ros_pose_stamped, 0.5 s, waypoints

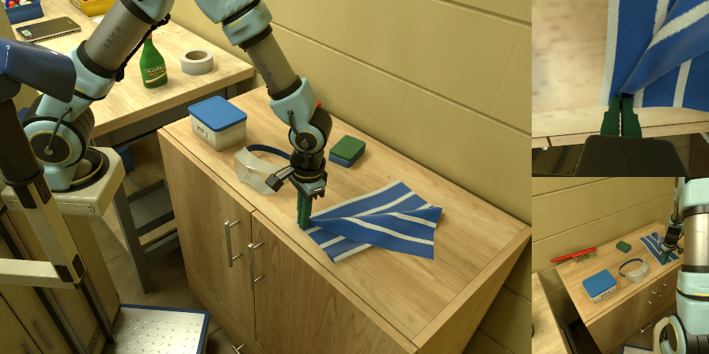R 175 -614 -1, 0 1 -100, -84 -54 -1, 2. Camera -486 -596 688, 76 7 -65, 9 -100 -1
pose: {position: {x: 0.1753, y: -0.6141, z: -0.0014}, orientation: {x: -0.878, y: 0.478, z: 0.000, w: 0.004}}
gripper: {position: 0.0020}

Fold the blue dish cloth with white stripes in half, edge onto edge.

pose: {position: {x: 0.1839, y: -0.6084, z: -0.0029}, orientation: {x: -0.878, y: 0.479, z: 0.000, w: 0.004}}
gripper: {position: 0.0346}
